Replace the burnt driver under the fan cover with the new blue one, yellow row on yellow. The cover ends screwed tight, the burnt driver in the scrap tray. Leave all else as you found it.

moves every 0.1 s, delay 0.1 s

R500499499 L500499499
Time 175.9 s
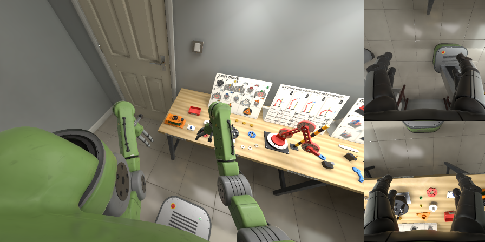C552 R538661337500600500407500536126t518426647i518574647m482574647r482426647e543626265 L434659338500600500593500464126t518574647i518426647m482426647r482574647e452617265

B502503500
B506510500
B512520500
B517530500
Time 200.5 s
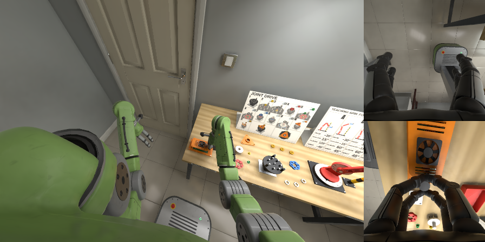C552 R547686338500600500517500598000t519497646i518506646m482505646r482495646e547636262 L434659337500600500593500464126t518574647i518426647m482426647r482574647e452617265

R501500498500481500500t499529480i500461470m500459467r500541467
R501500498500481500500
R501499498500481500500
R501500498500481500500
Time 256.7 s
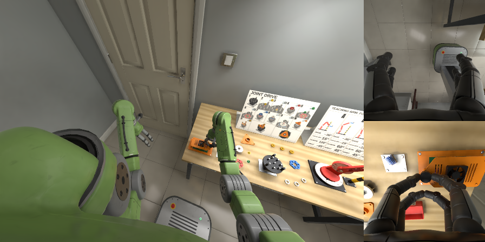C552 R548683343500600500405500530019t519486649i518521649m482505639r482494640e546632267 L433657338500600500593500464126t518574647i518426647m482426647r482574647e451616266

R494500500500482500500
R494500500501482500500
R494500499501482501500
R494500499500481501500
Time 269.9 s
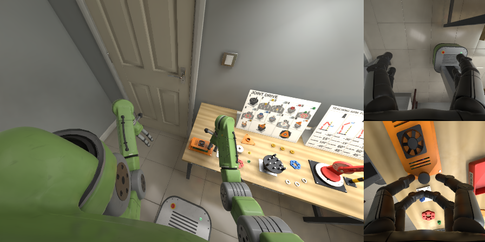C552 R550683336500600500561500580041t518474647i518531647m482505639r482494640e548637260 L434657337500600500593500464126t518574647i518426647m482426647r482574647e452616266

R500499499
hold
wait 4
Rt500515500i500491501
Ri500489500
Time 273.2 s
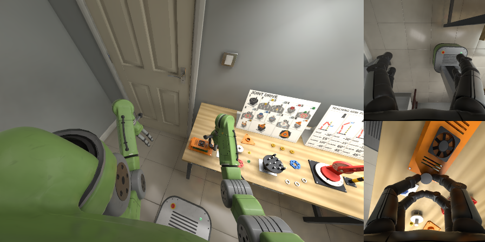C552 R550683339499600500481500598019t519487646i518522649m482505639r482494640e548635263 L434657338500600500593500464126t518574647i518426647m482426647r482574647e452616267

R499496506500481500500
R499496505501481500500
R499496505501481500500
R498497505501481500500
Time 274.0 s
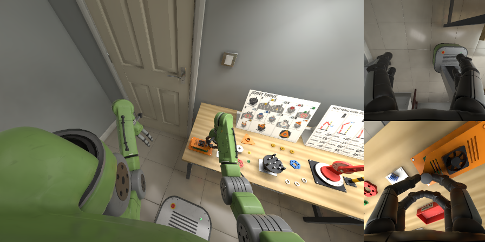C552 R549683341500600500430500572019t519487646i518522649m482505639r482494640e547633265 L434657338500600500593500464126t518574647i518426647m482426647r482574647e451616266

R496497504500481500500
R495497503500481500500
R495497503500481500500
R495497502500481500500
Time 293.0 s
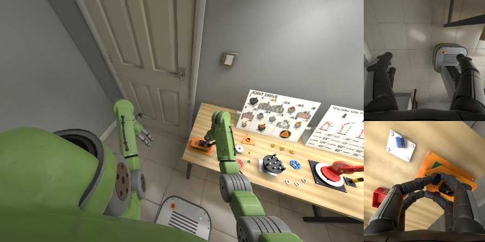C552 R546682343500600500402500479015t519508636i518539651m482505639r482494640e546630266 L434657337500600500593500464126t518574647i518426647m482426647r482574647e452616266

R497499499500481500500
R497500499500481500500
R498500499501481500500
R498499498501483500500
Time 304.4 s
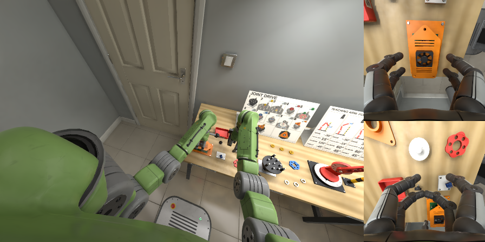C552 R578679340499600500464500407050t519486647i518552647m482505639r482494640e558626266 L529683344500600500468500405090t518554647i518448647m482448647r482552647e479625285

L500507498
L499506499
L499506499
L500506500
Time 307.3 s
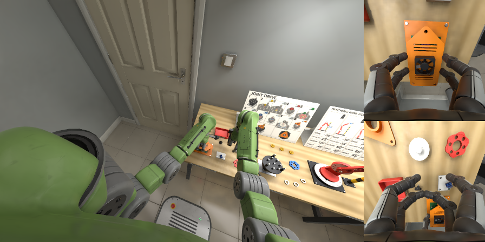C552 R578679340499600500464500407050t519486647i518552647m482505639r482494640e558626266 L530689344500600500468500405067t518542647i518460647m482459646r482542647e479627285

hold
hold
Lm500521497
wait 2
L499498499
L499497499
L499496499
L500496499
L500496499
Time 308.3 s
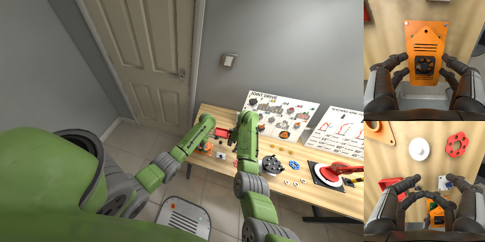C552 R578679340499600500464500407050t519486647i518552647m482505639r482494640e558626266 L530688344500600500468500405067t518542646i518460647m482459646r482542647e479626285

L500496499
L499497499
L499497499
hold
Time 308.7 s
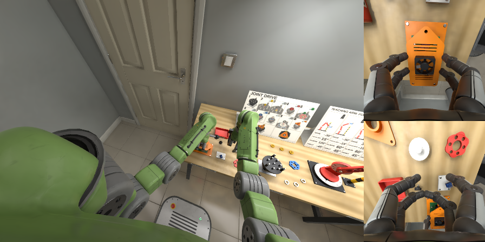C552 R578679340499600500464500407050t519486647i518552647m482505639r482494640e558626266 L530687343500600500468500405067t518542646i518460647m482459646r482542647e479626285

hold
hold
Rt500487500i500475500m500522507r500478507 L498493500
Rt500481500i500480500m500528507r500473507 L497487500
Rt500479499i500491499m500532506r500469505 L497484500
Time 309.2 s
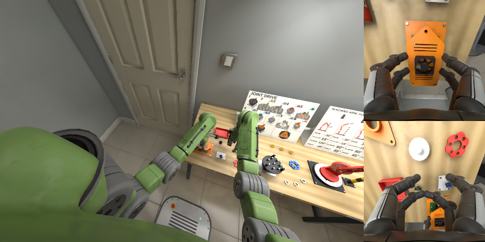C552 R578679340499600500464500407049t519483647i518547647m482507640r482493641e558626266 L530686343500600500468500405067t518542646i518460647m482459646r482542647e479626285

Rt500484499i500505499m500522502r500478501 L495485500
Rt500491500r500488500 L489488501
Ri500504500 L483491503
L479493504
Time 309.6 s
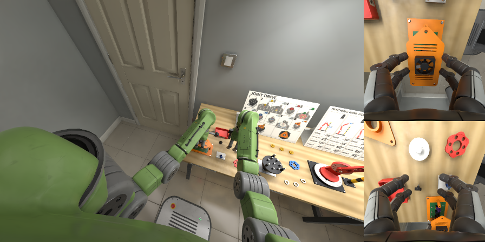C552 R578679340499600500464500407063t519460646i518539646m482539647r482461646e558626266 L527680344500600500468500405067t518542646i518460647m482459646r482542647e478624285

R498499499 L478492504
R493499499 L478492503
R487499499 L478492504
R483499499 L478492505
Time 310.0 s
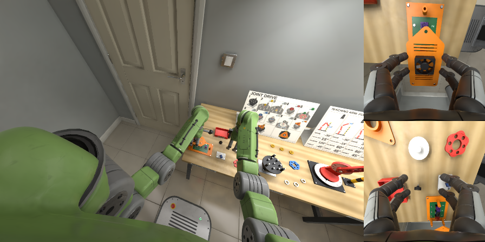C552 R577679340499600500464500407066t519459647i518541646m482541647r482459647e558626266 L518676346501600500468500405067t518542646i518460647m482459646r482542647e474624284

R482499499 L478493505
R483499499 L477495505
R484499499 L474498504
R483500499 L473498504e491506498
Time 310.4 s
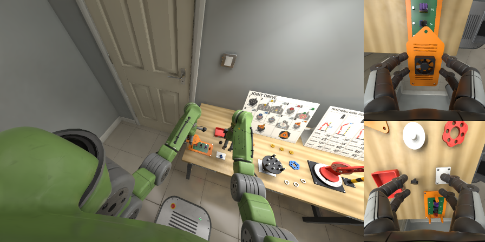C552 R570679340500600500464500407066t519459647i518541646m482541647r482459647e555627265 L509674349501600500468500405067t518542646i518460647m482459646r482542647e470624283

R482500499 L473499503
R482499498 L473498502
R484497498 L473497501
R484498498 L473498501
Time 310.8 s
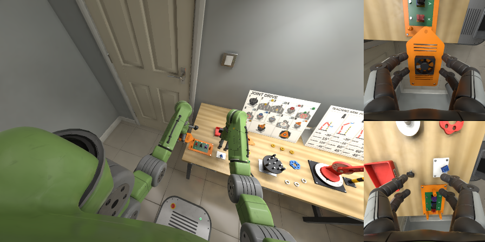C552 R563678340500600500464500407066t519459647i518541646m482541647r482459647e552627264 L497672351501600500468500405067t518542646i518460647m482459646r482542647e466624281

R484498498 L473499501
R484498498 L473499502
R484498499 L475499502
R484498498 L481498502
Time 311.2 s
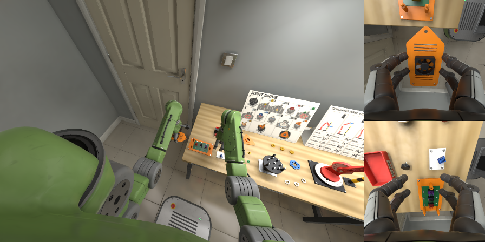C552 R556677340500600500464500407066t519459647i518541646m482541647r482459647e550627264 L485672352501600500468500405067t518542646i518460647m482459646r482542647e462625280

R484498497 L486498501
R483499498 L488499500
R484499498 L490499500
R490499499 L494499500
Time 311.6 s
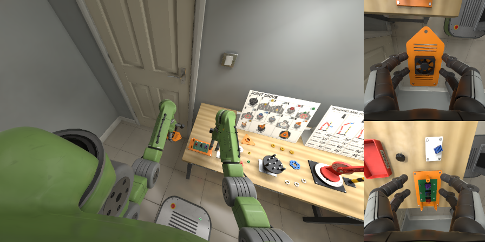C552 R549677339500600500464500407066t519459647i518541646m482541647r482459647e547628263 L478672353501600500468500405067t518542646i518460647m482459646r482542647e460625280

R497500499
hold
hold
hold
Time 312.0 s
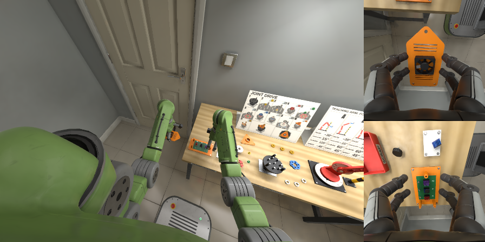C552 R546677339500600500464500407066t519459647i518541646m482541647r482459647e546628263 L477672353500600500468500405067t518542646i518460647m482459646r482542647e460625280

hold
hold
R501499498
L501499498
hold
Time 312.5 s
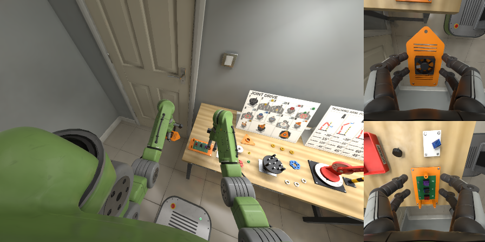C552 R546677339499600500464500407066t519459647i518541646m482541647r482459647e546628263 L477672353500600500468500405067t518542646i518460647m482459646r482542647e460625280

R500499499
L500499499
R497501500t500501500i500499500m500499500r500501500e499496501
R493505501t500508499i500488499m500488499r500512499
R489507501500499500500t500502500i500498500m500498500r500502500
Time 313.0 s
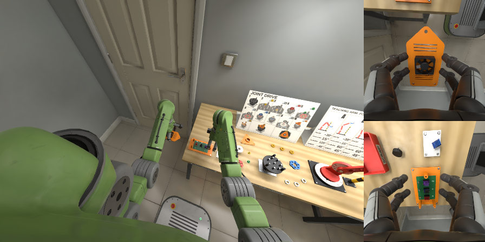C552 R546677339499600500464500407066t519459647i518541646m482541647r482459647e546628263 L477672353500600500468500405067t518542646i518460647m482459646r482542647e460625279

R488508501t500507499i500491499m500491499r500509499
R489507502t500499500i500502500m500503500r500497500
R490507501500499500500
R490506501i500504501
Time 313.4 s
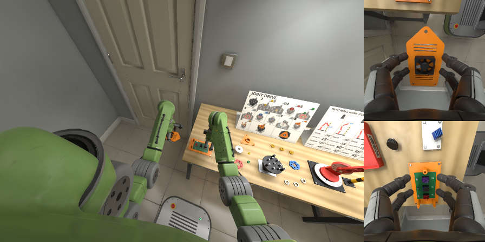C552 R541681341500600499465499406052t519465646i518533646m482533646r482467646e544628264 L477673353500600500468500405067t518542646i518460647m482459646r482542647e460626279

R489507501501499500500
R490508501
R493510500
R496510500
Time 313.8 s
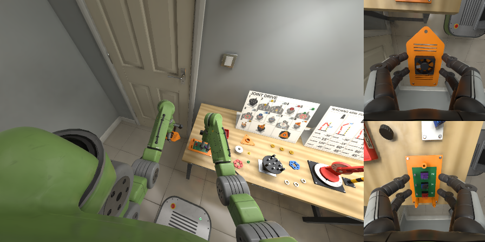C552 R536685341500600500466500406058t519463646i518537647m482537646r482463646e543629265 L477673353500600500468500405067t518542646i518460647m482459646r482542647e460626279

R496510500
R497508500
R499506499
R500504499
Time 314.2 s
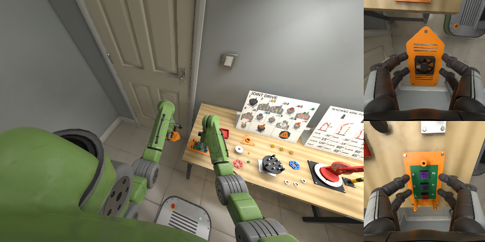C552 R535689342500600500466500406058t519463646i518537647m482537646r482463646e542630265 L477673353500600500468500405067t518542646i518460647m482459646r482542647e460626279

R501504499
R501503499
hold
hold
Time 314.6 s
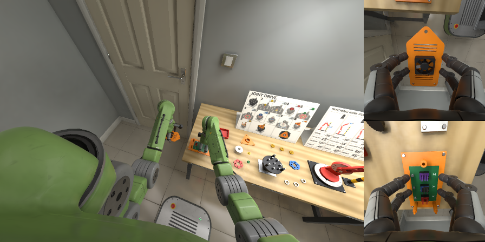C552 R535691342500600500466500406058t519463646i518537647m482537646r482463646e542630265 L477673353500600500468500405067t518542646i518460647m482459646r482542647e460626279

R500499499
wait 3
R500500498
hold
hold
R500499499
hold
Rm500489501r500511501
Rm500490502r500510502
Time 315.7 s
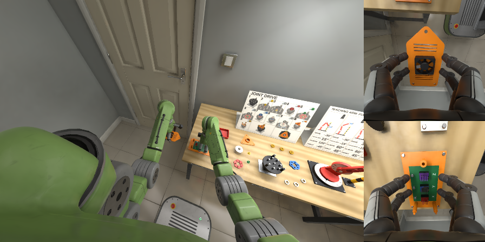C552 R534692342500600500466500406058t519463646i518537647m482537646r482463646e542630265 L477673353500600500468500405067t518542646i518460647m482459646r482542647e460626279

Rm500489501r500510501
Rm500488500r500512500
Rm500487499r500513499
Rm500487498r500513498
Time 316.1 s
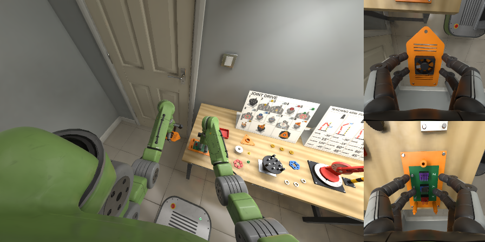C552 R534692342500600500466500406058t519463646i518537647m482524648r482475648e542630265 L477673353500600500468500405067t518542646i518460647m482459646r482542647e460626279

Rm500487498r500513498
Rm500488497r500512497
Rm500487496r500512497
Rm500486495r500513496
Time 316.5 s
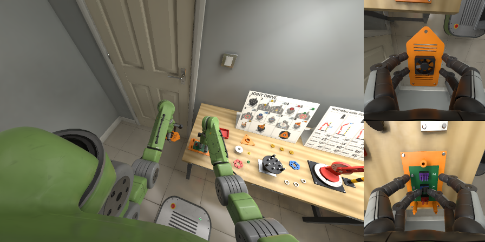C552 R534692342500600500466500406058t519463646i518537647m482513647r482487647e542630265 L477673353500600500468500405067t518542646i518460647m482459646r482542647e460626279

Rr500513496
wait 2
R500499499
R500498499
R500497499
R500496499
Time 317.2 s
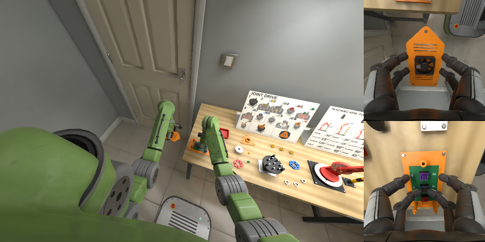C552 R534691342500600500466500406058t519463646i518537647m482512647r482487648e542630265 L477673353500600500468500405067t518542646i518460647m482459646r482542647e460626279

R500496499
R500495499
R500494499
R500494499
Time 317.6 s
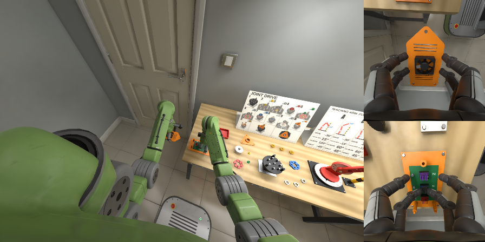C552 R534691342500600500466500406058t519463646i518537647m482512647r482487648e542630265 L477673353500600500468500405067t518542646i518460647m482459646r482542647e460625279

R500493499
hold
R501495499500500501500
R501498498
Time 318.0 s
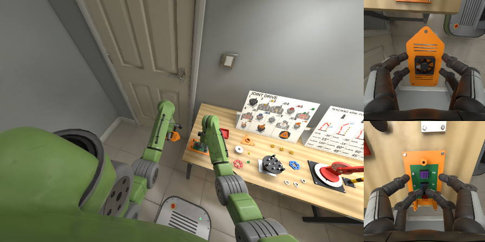C552 R534689342500600500466500406058t519463646i518537647m482508646r482492646e542630265 L477673353500600500468500405067t518542646i518460647m482459646r482542647e460626279

R501497499r500509496
R501497499
R501496498
hold
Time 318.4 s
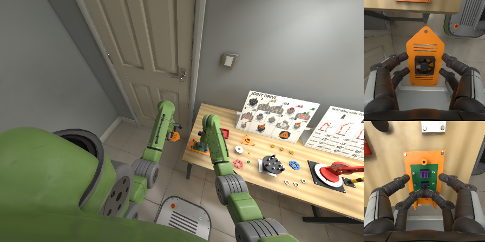C552 R534688342499600500466500406058t519463646i518537647m482505645r482493646e542629265 L477673353500600500468500405067t518542646i518460647m482459646r482542647e460626279

hold
R500499499
hold
hold
R498498499502500505500t500507500i500493499m500512501r500489500
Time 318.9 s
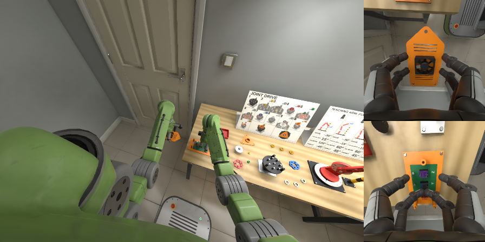C552 R534687342499600500466499406058t519463646i518537647m482505645r482493646e542629265 L477673353500600500468500405067t518542646i518460647m482459646r482542647e460626279

R496498500504500511500t500506500i500494500m500526502r500476501
R496498500505500513500
R496498500505500514500
R496499500505500514500m500506500
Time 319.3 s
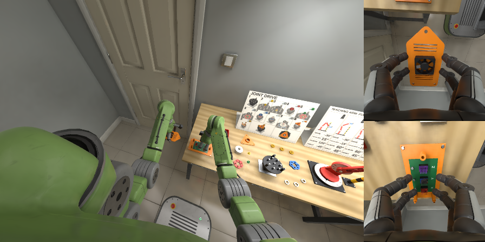C552 R532687343485599505466500406047t519468646i518532647m482528647r482473647e544631263 L477673353500600500468500405067t518542646i518460647m482459646r482542647e460626279

R496499501505500513500
R497499501504500511500r500499500
R498500501503500510500e506508497
R497500501503500509500e505515498 Le500499500
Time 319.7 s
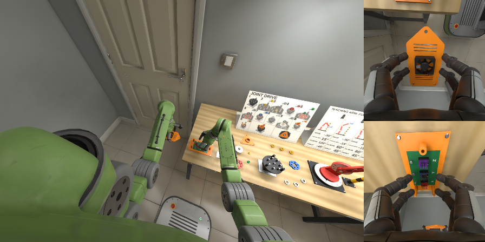C552 R530686344467594511466500406047t519469646i518531647m482531647r482469647e547633260 L477672353500600500468500405067t518542646i518460647m482459646r482542647e460625279

R498499500502500506500
R500497499
hold
hold
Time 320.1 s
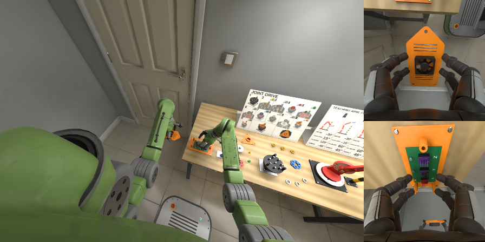C552 R529683344461591513466499406047t519469646i518531647m482531647r482469647e549635259 L477670353500600500468500405067t518542646i518460647m482459646r482542647e460622279

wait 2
R500499499e500505501
L500498499
Re500510502 Le501504502
Re500512503 Le501506502
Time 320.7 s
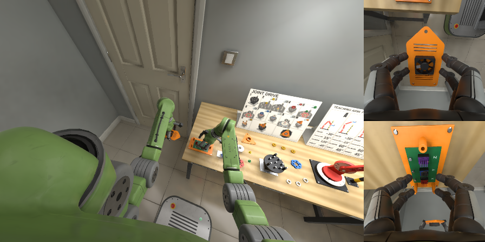C552 R529682344461591513466499406047t519469646i518531647m482531647r482469647e549635259 L477668353500600500468500405067t518542646i518460647m482459646r482542647e460622279

R500499499e500515503 Le501508503
Re500514504 Le501507503
Re500514504 Le501508503
R500499499e501513504 Le501507503
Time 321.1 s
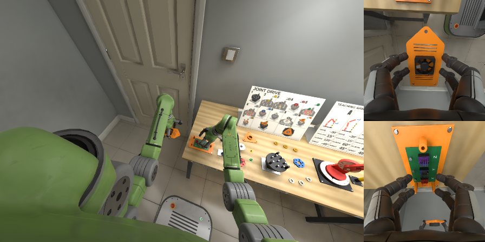C552 R529676344461591514466500406047t519469646i518531647m482531647r482469647e549634260 L477662353500600500468500405067t518542646i518460647m482459646r482542647e460618280

Re501512504 Le501506503
Re501510504 Le501506503
R500500499e501508504 L500500499e501505503
Re501507503 L500500499e501503502
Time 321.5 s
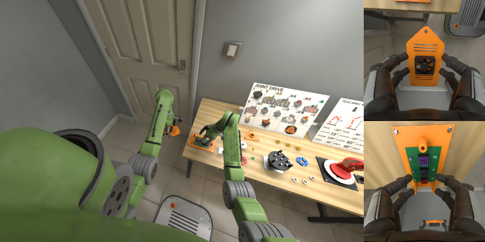C552 R529669344461591513466499406047t519469646i518531647m482531647r482469647e549634261 L477656353500600500468500405067t518542646i518460647m482459646r482542647e460615281

R500500499e501506503 Le501503502
Re501505503 Le501503502
Re501504503 Le501502502
hold
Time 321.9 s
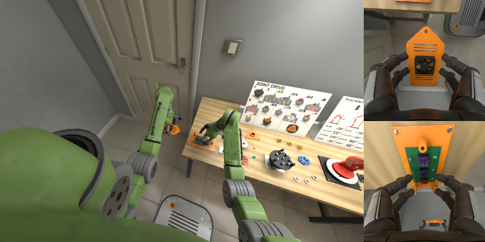C552 R529666344461591513466499406047t519469646i518531647m482531647r482469647e549633262 L477652353500600500468500405067t518542646i518460647m482459646r482542647e460613281

hold
Re501500501 Le501500501
hold
R499500499501500501500t500504500i500495500m500496500r500504500e501506502
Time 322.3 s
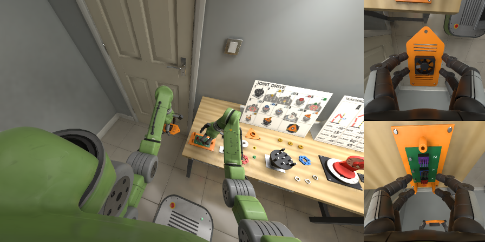C552 R529665344461591513466499406047t519469646i518531647m482531647r482469647e549633262 L477652353500600500468500405067t518542646i518460647m482459646r482542647e460613282

R498502500501500502500
R497504501501500503500t500501500i500498500m500498500r500502500
R497504501501500503500t500507498i500490497m500489497r500511497
R497504499t500502500i500499500m500499500r500501500
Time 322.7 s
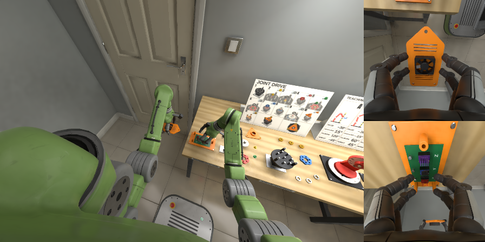C552 R528665345458590514467499406039t519472646i518527647m482528647r482473647e549633263 L477650353500600500468500405067t518542646i518460647m482459646r482542647e460611282

R498503499t500504500i500493499m500494499r500506499
R499503499t500498501i500504501m500504501r500496501
R499503499
R500502499
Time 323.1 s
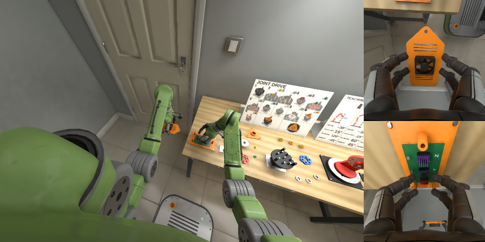C552 R527667345457589515467499406032t519475646i518523646m482524646r482476646e549634262 L477650353500600500468500405067t518542646i518460647m482459646r482542647e460612282

R500501499
hold
hold
R499499499
R499500499
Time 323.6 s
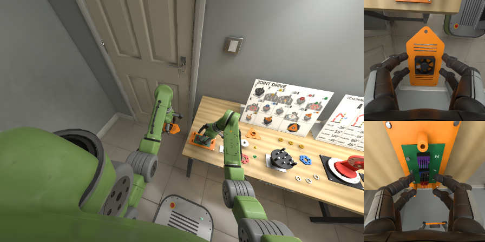C552 R527667345457589515466499406037t519474646i518526646m482526646r482474646e549634262 L477650353500600500468500405067t518542646i518460647m482459646r482542647e460612282

R499500499
hold
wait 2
Rt500504500i500496500m500495500r500505500
hold
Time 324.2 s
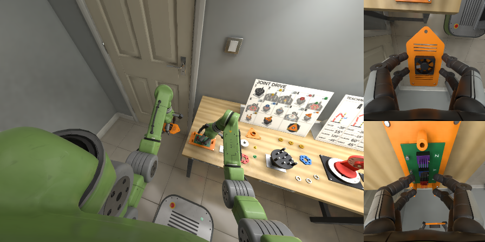C552 R527667345457589515466499406036t519474646i518526646m482526646r482474646e549634262 L477650353500600500468500405067t518542646i518460647m482459646r482542647e460612282

Rt500504500i500496500
Rt500504500i500496500m500495500r500505500
Rt500504500i500496500
Rt500504500i500496500m500496500r500504500
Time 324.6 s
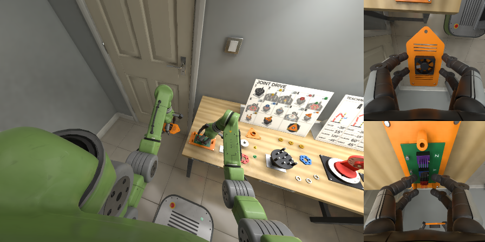C552 R527667345457589515466499406026t519480646i518521646m482520646r482480646e549634262 L477650353500600500468500405067t518542646i518460647m482459646r482542647e460612282

Rt500504500i500496500m500495500r500505500
Rt500504500i500496500
Rt500504500i500496500m500495500r500505500
Rt500504500i500496500m500495500r500505500
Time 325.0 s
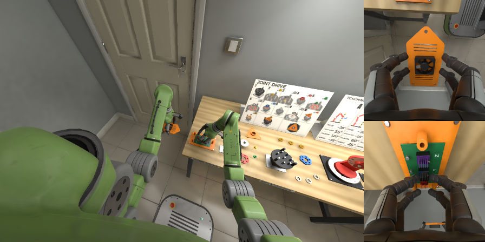C552 R527667345457589515466499406016t519485646i518517646m482515646r482485646e549634262 L477650353500600500468500405067t518542646i518460647m482459646r482542647e460612282

Rt500504500i500496500m500495500r500505500
Rt500499500i500496500m500495500r500505500
Ri500501500m500495500r500505500
Ri500501500m500495500r500505500
